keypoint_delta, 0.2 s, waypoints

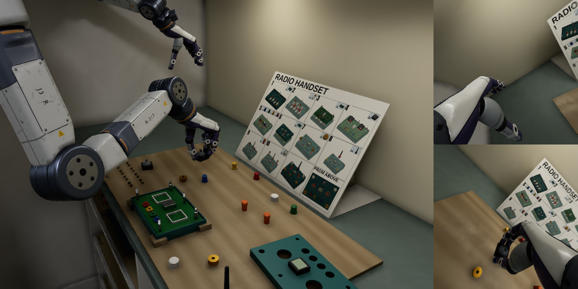R -44 421 922, 1 100 1, 78 -1 63, 27, tips 15 23 124, 24 64 126, 6 66 125, -9 41 58, -21 40 53. L -108 241 1271, 0 100 0, -82 0 -57, 96, tips 15 12 123, 21 -106 124, 4 -106 125, -13 -106 122, -28 -104 102. Base. Camera 509, 0 39 92, 100 0 0

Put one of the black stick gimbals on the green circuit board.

R485487426508499510487501488t502516496i498492498m500494498r499501499l500500500 L500500499500499500500499500t500500500i500500500 B500500500
